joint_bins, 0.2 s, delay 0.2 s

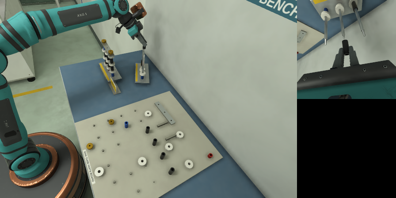R joints -4 9 81 -28 62 49, 856 -42 231, 49 -38 -78, 61 79 0, 16. Base. Camera 304 -654 701, 48 45 -75, 76 -64 10

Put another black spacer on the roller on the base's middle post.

128 128 133 127 124 131 0 128 128 128
